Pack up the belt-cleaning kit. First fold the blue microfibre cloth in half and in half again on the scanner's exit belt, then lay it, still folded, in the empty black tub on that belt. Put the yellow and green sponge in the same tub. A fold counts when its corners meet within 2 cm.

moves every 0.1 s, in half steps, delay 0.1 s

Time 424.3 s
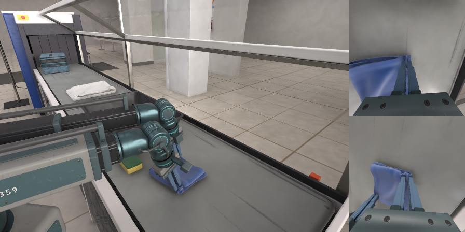C525 R495626380523594524435533432015e458566352 L497627422520596520567472568004e462566398

hold
hold
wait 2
R499492501 L499492499
R499478501e501482501 L499478499e503482500
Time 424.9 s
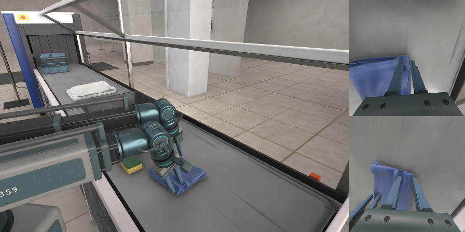C525 R495626380523594524434533432030e458566352 L497627422520596519567472568020e462566398

R499462499e501466501 L499462499e501466499
R499450499e499458499 L499450499e500458497
R499448499e500454500 L499448499e501454499
R497456500e501458501 L497456500e503458500
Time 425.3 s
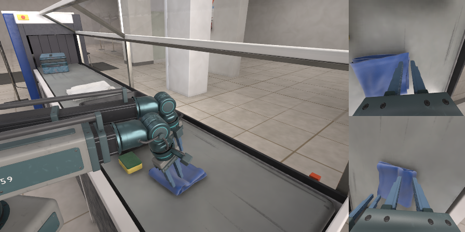C525 R495618380523594524435533432030e458560352 L497619422520596519567472568020e462560398

R497472500e501474501 L497472500e503474500
hold
hold
R499498499
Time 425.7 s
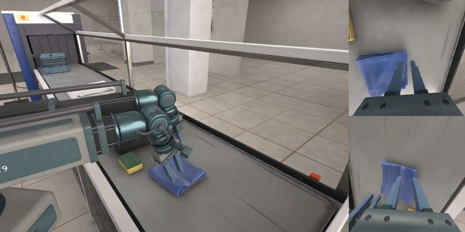C525 R495614380523594524435533432030e458554352 L497615422520596519567472569020e462554398

hold
hold
R524496479 L494502505492500509510
R551496458 L491508511483500517500
R564498449 L492508515479500521500
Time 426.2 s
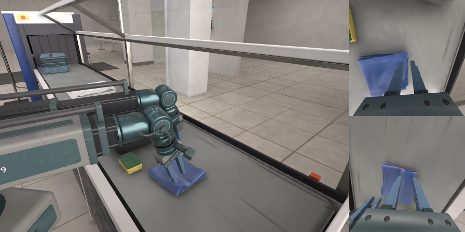C525 R498614377523594524435533432030e460554351 L496616422516598516568478570020e463554400

R561496451 L489504515479500521500
R549496462 L489500512482500516500
R533496474 L493498507488500511500
R514496485 L496496504494500505500
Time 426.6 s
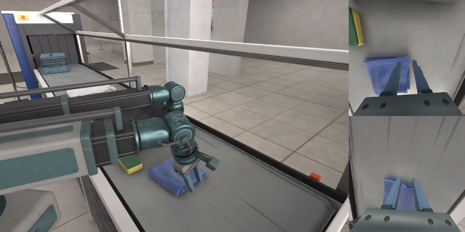C525 R511614368523594524435533432030e472554344 L495617425502600502570497571030e471554411

L499496501497500503500
R499496499
hold
hold
R497506500e501510501 L499506499e500510497
